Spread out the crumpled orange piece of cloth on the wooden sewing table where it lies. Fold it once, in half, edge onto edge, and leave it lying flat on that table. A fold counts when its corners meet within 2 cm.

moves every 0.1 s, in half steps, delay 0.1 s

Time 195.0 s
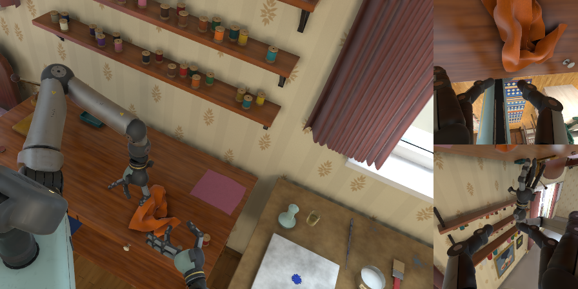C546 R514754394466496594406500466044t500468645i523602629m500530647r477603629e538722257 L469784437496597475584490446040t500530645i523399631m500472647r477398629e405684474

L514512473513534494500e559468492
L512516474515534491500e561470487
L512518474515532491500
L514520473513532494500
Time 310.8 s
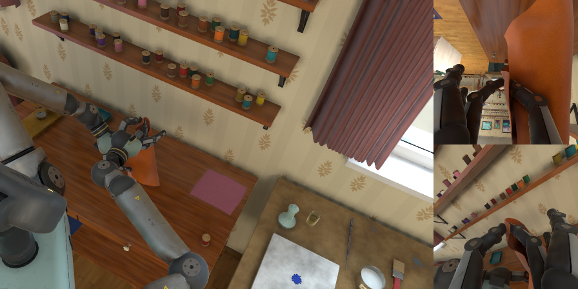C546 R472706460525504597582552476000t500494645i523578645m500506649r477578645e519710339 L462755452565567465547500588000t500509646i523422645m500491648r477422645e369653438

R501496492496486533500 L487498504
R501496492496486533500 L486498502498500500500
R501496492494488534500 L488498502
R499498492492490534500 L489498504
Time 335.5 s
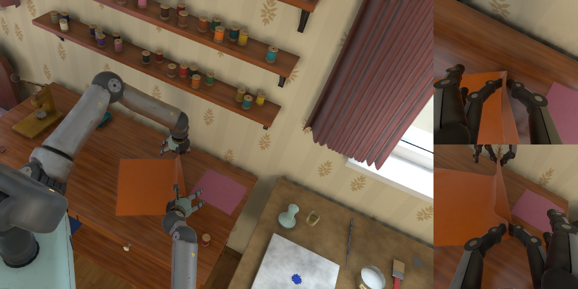C546 R513789445509560580596473509000t500494645i523578645m500506649r477578645e521757312 L503792511503595532600499493000t500509646i523422645m500491648r477422645e445680467

R437468489504498499500 L440466496494498501500
R431476488504498499500e490508504 L434474493
R431484488504496499500e491508506 L434482491502498502500
R431492488e487510508 L434488491
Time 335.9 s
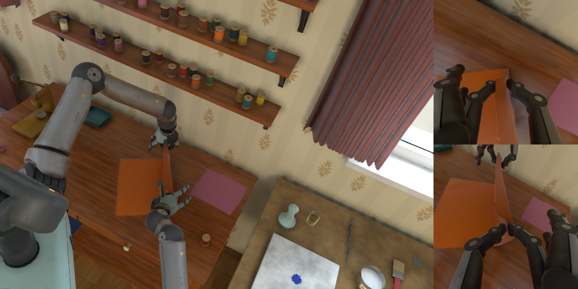C546 R499783443509557582595472510000t500494645i523578645m500506649r477578645e520759312 L490786509503596528600499494000t500509646i523422645m500491648r477422645e430676470

R433502487500496500500e484514511 L436500493
R435512489e483514509 L438510493
R437522491498496500500e482514511 L440518492
R439524490496496501500e482514511 L442522494498500500500e445532512
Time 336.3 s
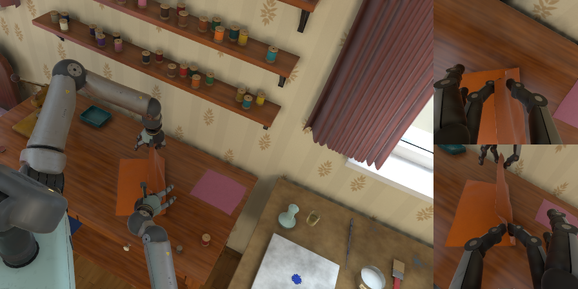C546 R484784441506557582595472512000t500494645i523578645m500506649r477578645e517762314 L476787508502596528600499494000t500509646i523422645m500491648r477422645e415677472

R445528489496498501500e481514509 L448524495e451538511
R450530491496498501500e483512509 L455526496498500500500
R458530491496496501500 L462528494
R462532492496496501500 L466528494
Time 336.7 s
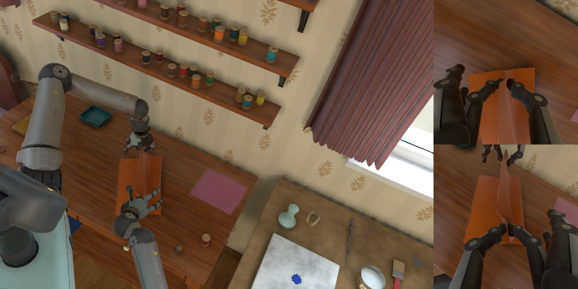C546 R472791440504559580595473515000t500494645i523578645m500506649r477578645e513764316 L466793507503597526600499494000t500509646i523422645m500491648r477422645e403684474

R466532494496498499500 L471528495500498500500
R470530493496498499500 L475528496
R477524494496498501500 L481524497
R485518495496500501500 L485516497
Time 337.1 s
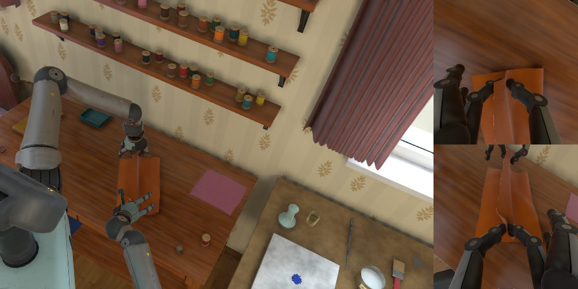C546 R465798439503562578595473518000t500494645i523578645m500506649r477578645e509767318 L460800506502597526600499494000t500509646i523422645m500491648r477422645e399688474

R493508495e499498506 L491506497
hold
hold
hold
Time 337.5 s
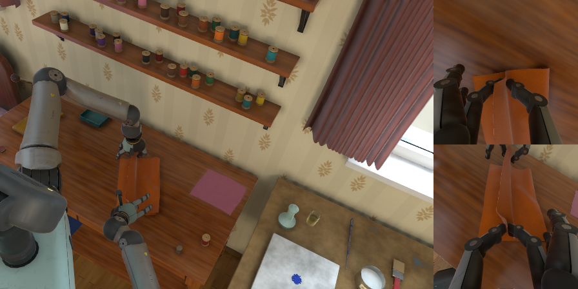C546 R464800439503563578595473518000t500494645i523578645m500506649r477578645e509767318 L459802506502597526600499494000t500509646i523422645m500491648r477422645e398689474

hold
hold
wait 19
R495502497 L496498499
R493506495 L493502497
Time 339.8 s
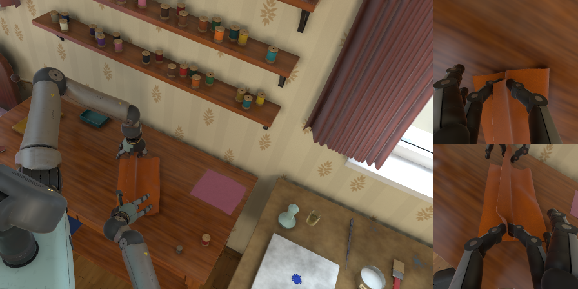C546 R464800439503563578595474518000t500494645i523578645m500506649r477578645e509767318 L459802506502597526600499494000t500509646i523422645m500491648r477422645e398689474

R491508494 L489504496
R489512494498498500500 L485506495
R489514494 L484506493
R489512494 L487508494
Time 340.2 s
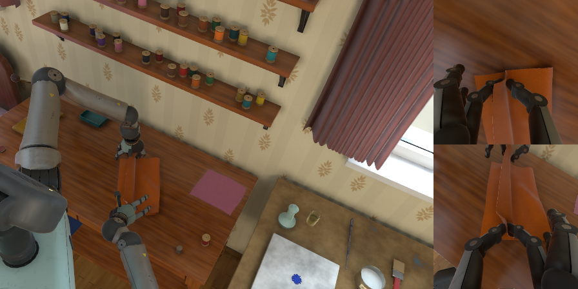C546 R462802439502563577595474519000t500494645i523578645m500506649r477578645e508768318 L457804505502597526600499494000t500509646i523422645m500491648r477422645e397689474

R491508495 L487506494
R493506497498500498500 L489504496
R495502497
R497500496
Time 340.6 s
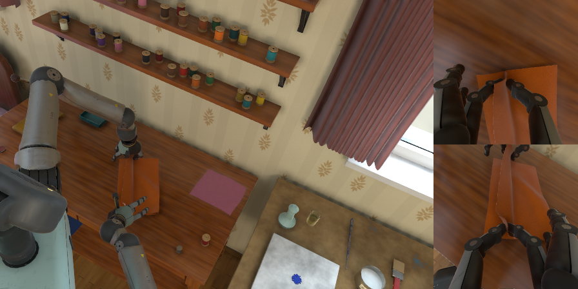C546 R461805438502564577594474519000t500494645i523578645m500506649r477578645e507768319 L455805504502597526600499494000t500509646i523422645m500491648r477422645e396688473

hold
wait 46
R497498496
R493498497
R489498496
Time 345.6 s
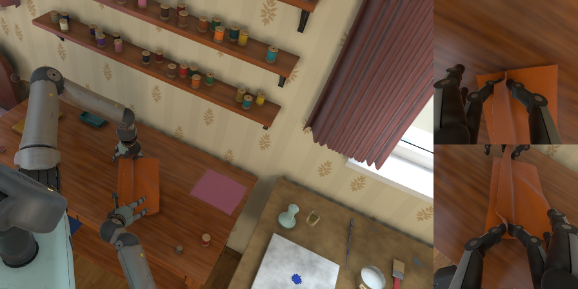C546 R460805438502565576594473520000t500494645i523578645m500506649r477578645e507768319 L455805504502597526600499494000t500509646i523422645m500491648r477422645e396688474

R489498496500502502500
R489498496
R489500496
R491500495502500500500
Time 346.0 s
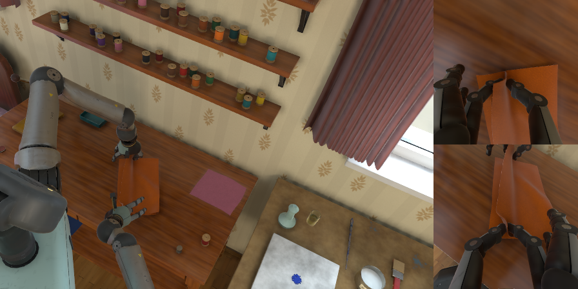C546 R458805438502564576595474519000t500494645i523578645m500506649r477578645e506769319 L455805504502597526600499494000t500509646i523422645m500491648r477422645e396688474

R493498497
R495498497
hold
hold
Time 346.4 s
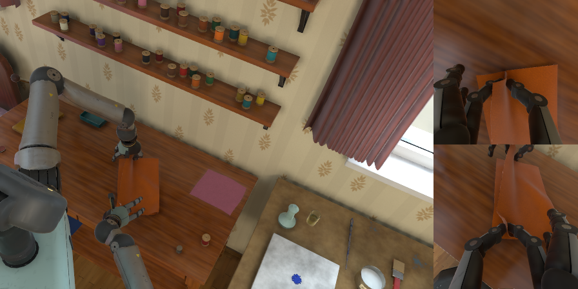C546 R457805438502564577595474518000t500494645i523578645m500506649r477578645e506769319 L455805504502597526600499494000t500509646i523422645m500491648r477422645e396688474

hold
R497498496t500510496i500502499m500481490r500503499 L497498496t500487494i500498499m500520491r500498499
R495498497t500502498i500511494m500492494r500510495 L493496497t500495496i500488494m500510495r500488494
R491496495t500493500i500518489m500504497r500518490e499496508 L489496498t500504498i500482489m500499498r500483490
R487496496t500490500i500518488m500508498r500517489 L487496496t500507499i500483490m500494499r500479487
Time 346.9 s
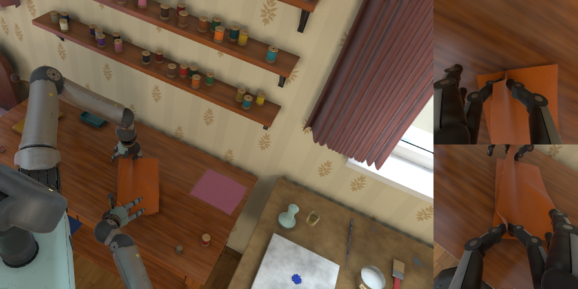C546 R456805438502564577595474518000t500494645i523583643m500507648r477583643e505769320 L454805504502597526600499494001t500510646i523416643m500491648r477417642e396688473

R481496495t500489500i500513491m500508498r500513491 L481496495t500507499i500488491m500493499
R475496494t500492500i500509493r500510493 L475494496i500490492r500490492
R470496493t500496500i500506495m500503500r500506496 L470494493t500502500m500498500
R468496493t500499500r500504497 L466494494
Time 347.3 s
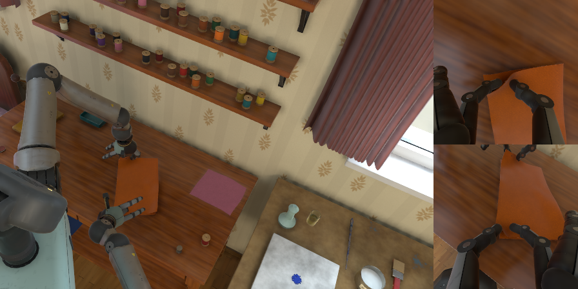C546 R452805437502564577595474518013t500484645i523600631m500515646r477600631e504769321 L449805504502597526600499495013t500516645i523400632m500485646r477399631e395684472

R466494494e488498514 L466492494
R466492494502500500500m500499500 L466490494502500500500
R468476493514500500500r500502498 L470476491512500500500
R472460493524500500500 L474458490524500500500
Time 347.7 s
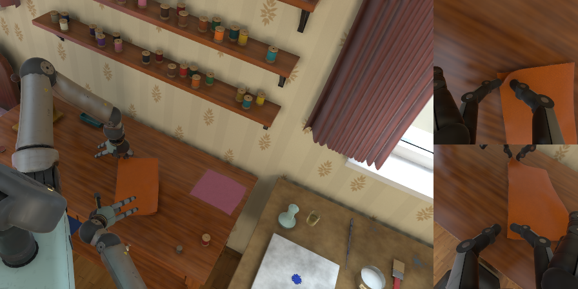C546 R444803436502562578595474518014t500483645i523602629m500515646r477601631e502769323 L442803503502596527600499495013t500516645i523398629m500486647r477398629e393678469

R480452491530500499500 L480448491532500498500
R486450492532500498500 L488448492534500496500
R489450496535500500500e517440538 L489448494532500496500
R489452496535500500500e500458535 L489450494532500498500
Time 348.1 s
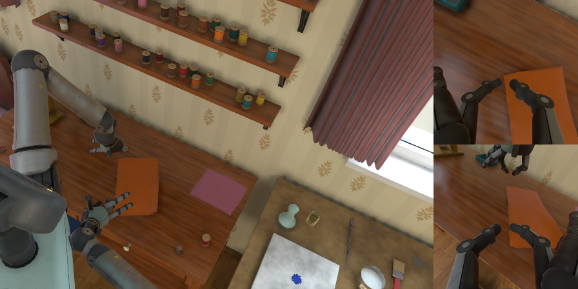C546 R441792436503543590594469512013t500483645i523602629m500514646r477601631e510756329 L439792502504587549600498494013t500516645i523398629m500486647r477398629e392668464

R491460495528500499500e491476528 L491458494526500497500
R495470497520500499500e489490520 L493470495520500499500
R498482498512502500500 L495482497
L500494498
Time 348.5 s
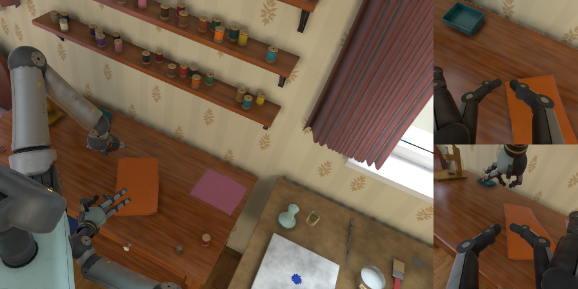C546 R439785435503526596594467506013t500483645i523602629m500514646r477601631e509750335 L437784502506577564600498493013t500516645i523398629m500486647r477398629e392663461

hold
R499500496500500500500
hold
R502500498 L497496496
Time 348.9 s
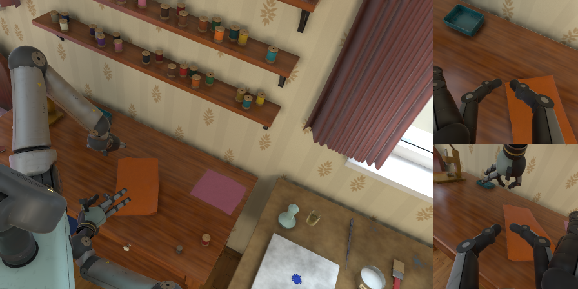C546 R439784435503526597594468506013t500483645i523602629m500514646r477601631e509750336 L437784502506577564600498494013t500516645i523398629m500486647r477398629e392663461

R515504503494500499500e512518474 L494490501498498500500
R532508511485500497500e520532452 L489480506496496499500
R556514517479498494500 L482468513492494499500
R573520522472498493500 L476460516490492500500
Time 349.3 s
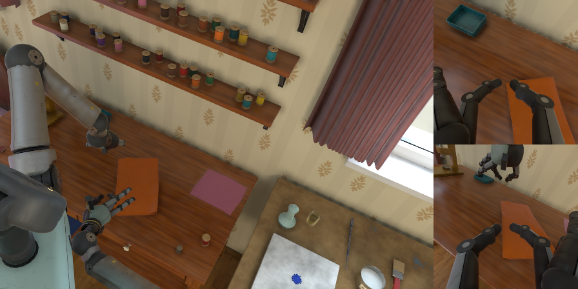C546 R444786438504533594594466508013t500483645i523602629m500514646r477601631e511754331 L435782503504579562600498496013t500516645i523398629m500486647r477398629e391661459

R579524525470498493500 L475458519488492502500
R579526525470498491500e496526476 L475458519488492502500
R573526522472498493500e493512495 L476464516490492500500e477486476
R569524520477496494500e493506505 L480468514492494499500e467502484
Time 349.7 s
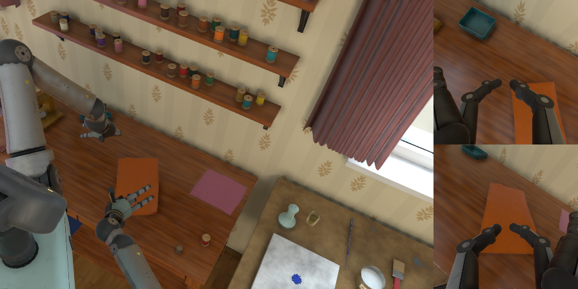C546 R462792443505552585592464516013t500483645i523602629m500514646r477601631e513760321 L430773507500584555600499502013t500516645i523398629m500486647r477398629e388653452

R562526518481496495500e494500509 L484474511492494501500e470508491
R558524516483496495500e497492515 L485476509494494501500e479506496
R560522516483496495500e498484521 L487476508494496501500e481506495
R558522516485496497500e500482522 L487478506494496501500e483506497
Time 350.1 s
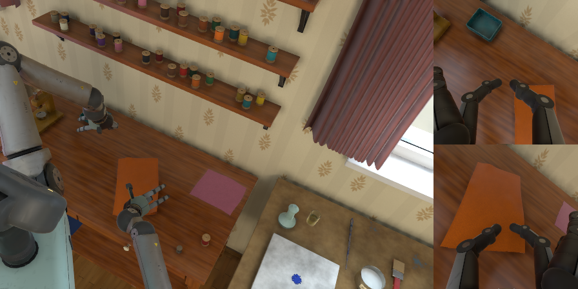C546 R476798447505564577590464524013t500483645i523602629m500514646r477601631e512760323 L427768510498587550600499507013t500516645i523398629m500486647r477398629e381653448

R549520514489498498500e499484518 L489484506496496501500
R541514511493498497500 L490488504498498500500
R531510505
R522508500498500500500
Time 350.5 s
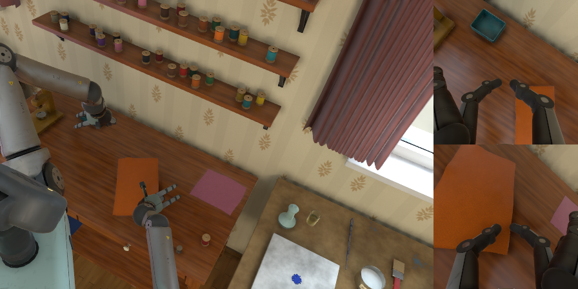C546 R487803450504569572589464529013t500483645i523602629m500514646r477601631e513757326 L425766512496588547600500509013t500516645i523398629m500486647r477398629e379653447

R518506501
R516504501
R514502500
R514504500
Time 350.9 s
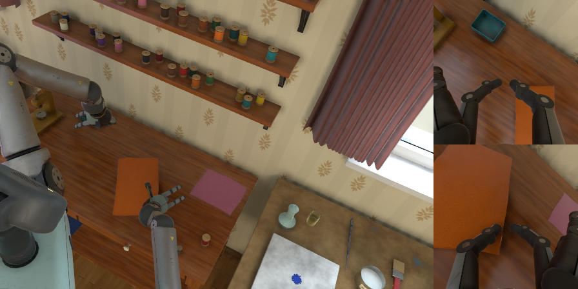C546 R491805451504570572589465529013t500483645i523602629m500514646r477601631e513756326 L425766512496588547600500509013t500516645i523398629m500486647r477398629e378653447

R512504500
R512504500
R510504498
R508504499
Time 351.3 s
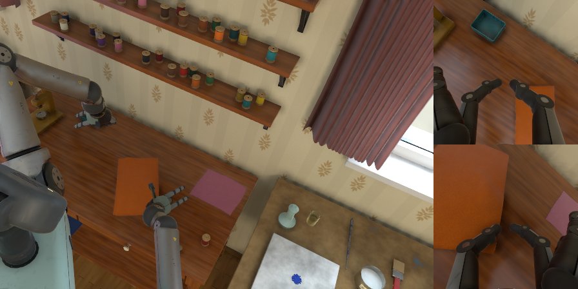C546 R494806451504570572589465529013t500483645i523602629m500514646r477601631e513756325 L425766512496588547600500509013t500516645i523398629m500486647r477398629e379653447

R508506499
R506506499
R504498499
R502488498e505490503
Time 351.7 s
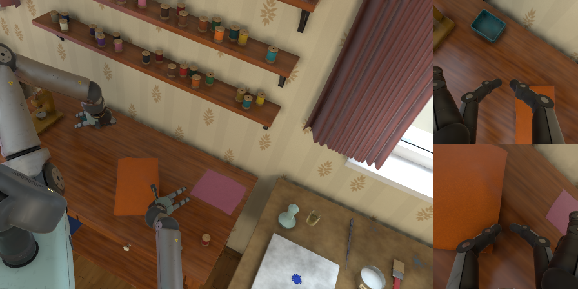C546 R496808451504570572589465529013t500483645i523602629m500514646r477601631e513757325 L425766512496588547600500509013t500516645i523398629m500486647r477398629e379653447

R499470492504502499500e510488498
R494456487506502501500
R488442478511502502500
R484434466513504504500
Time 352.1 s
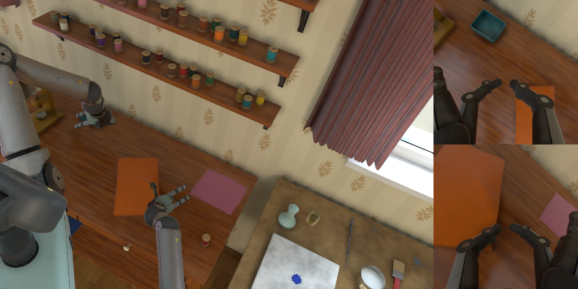C546 R495800450505567574589464527013t500483645i523602629m500514646r477601631e515755323 L425766512496588547600500509013t500516645i523398629m500486647r477398629e379653447

R482430465515506505500e518508464
R480434465517504505500e516504467
R483446473513504504500e512504474
R489460482509504503500e505504485
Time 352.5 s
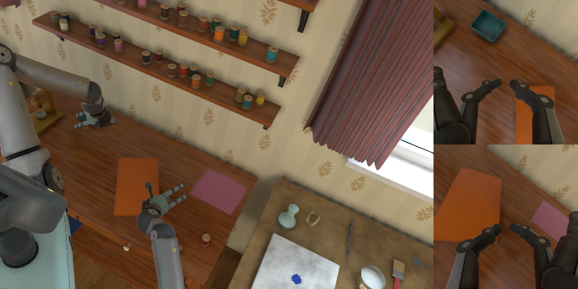C546 R491786443505559581591464520013t500483645i523602629m500514646r477601631e520757315 L425765512496588547600500509013t500516645i523398629m500486647r477398629e379653447

R494480489e503502493
R497494494502500502500
hold
R498498498
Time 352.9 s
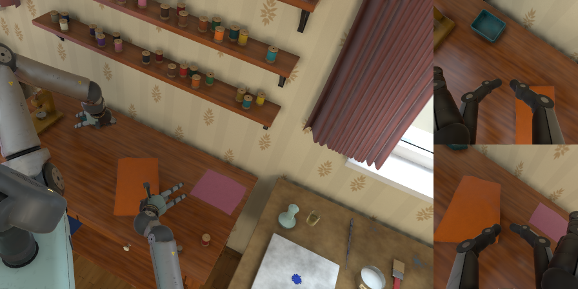C546 R490782441506556583592465517013t500483645i523602629m500514646r477601631e520757313 L425766512496588547600500509013t500516645i523398629m500486647r477398629e379653447

hold
hold
R498498498
hold
R498498498
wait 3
R500488488t500496500m500505500 L494494499t500503500m500497500e492506501
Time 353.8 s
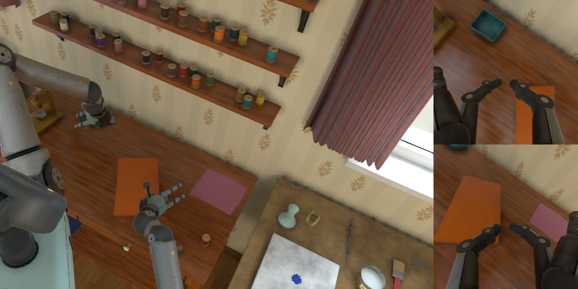C546 R490782441506556583592465517013t500483645i523602629m500514646r477601631e520758313 L425766512496588547600500509013t500516645i523398629m500486647r477398629e379653447

R500476480t500493500m500508500 L488488500t500507500m500493500e482510499
R503464471t500489500m500511500 L480484501t500510500m500490500e473514495
R504458463t500488500m500512500 L474480503t500512500m500488500e474510490
R505454460t500487500m500512500 L474480504t500513500m500488500e472512489
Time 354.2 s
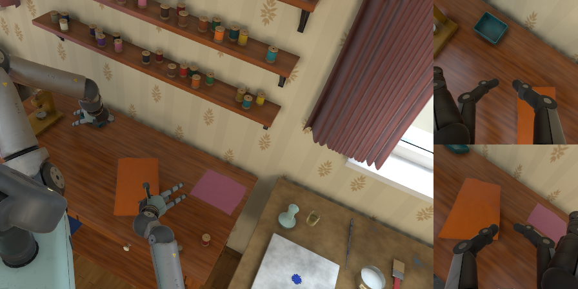C546 R490777437505556583592465517028t500476645i523602629m500522646r477601631e522757311 L422763512496588547600500508026t500522645i523398629m500479647r477398629e374655446

R505452460t500488500m500511500 L474478504t500513500m500488500e470516491
R505454460m500508500 L474480504m500491500e474512488
R503454461 L472480505e474512488
R503454461 L474480503e470520491
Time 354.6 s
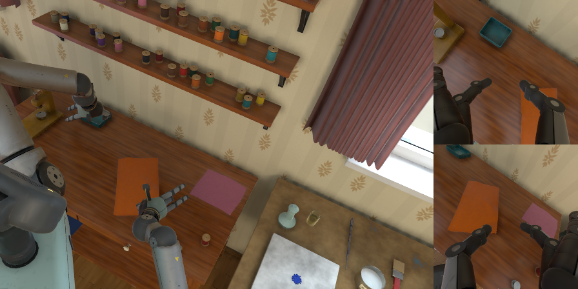C546 R491766428506556583592465517052t500465645i523602629m500534646r477601631e525754308 L416759514496588547600500508051t500535645i523398629m500466647r477398629e368657442

R504454463 L474480503500498500500e468524493
R503464469 L480484501e477522496
R502474477 L486488502e486516498
R502486487 L492492499e494510501
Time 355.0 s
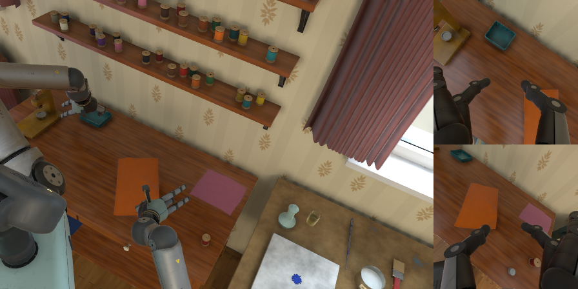C546 R492758421506556583592465517054t500463645i523602629m500535646r477601630e528749306 L412756515496588547600500509054t500536645i523398629m500465647r477398629e361661440

L498496498
hold
hold
hold
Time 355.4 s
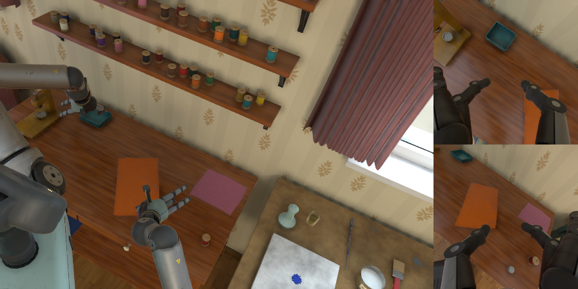C546 R493757421505556583592465517054t500463645i523602629m500535646r477601630e529748306 L411755515496588547600500509054t500536645i523398629m500465647r477398629e360662440

hold
hold
hold
hold
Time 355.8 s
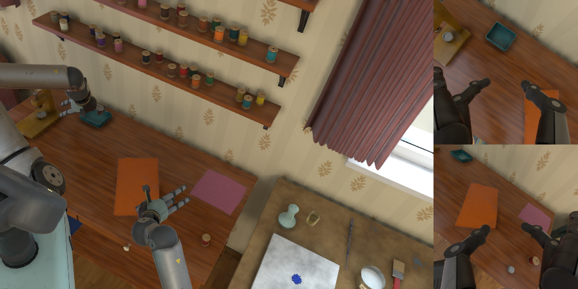C546 R493757421506556583592465517054t500463645i523602629m500535646r477601630e529747306 L411755515496588547600500509054t500536645i523398629m500465647r477398629e360662440

hold
hold
hold
hold
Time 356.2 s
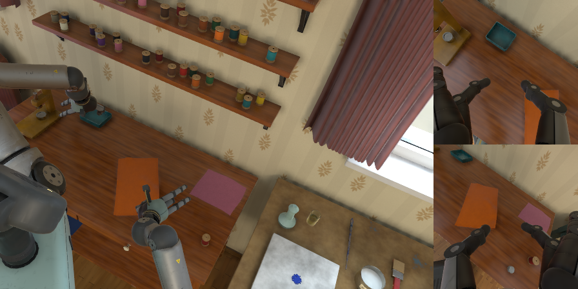C546 R493757421506556583592465517054t500463645i523602629m500535646r477601630e529747306 L411755515496588547600500509054t500536645i523398629m500465647r477398629e360662440

done
